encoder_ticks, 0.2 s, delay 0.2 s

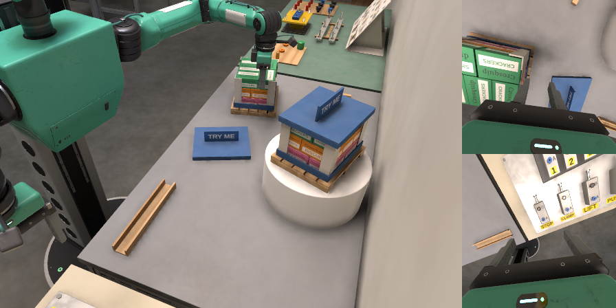R joints 121 68 -101 108 -74 103 -137, 503 -396 294, 0 0 -100, -4 -100 0, 103. L joints 79 86 -70 112 93 -99 -129, 455 504 174, -1 -1 -100, 42 -91 0, 40. Torso joints 590. Base. Camera 935 -477 778, -40 64 -66, 85 53 0
3424,2825,900,3278,1207,3223,490,103,2950,3027,1246,3323,3109,925,584,40,590,0,0,2048

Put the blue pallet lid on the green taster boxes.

3424,2825,900,3278,1207,3224,490,103,2974,2971,1167,3477,3092,976,843,40,590,0,0,2048
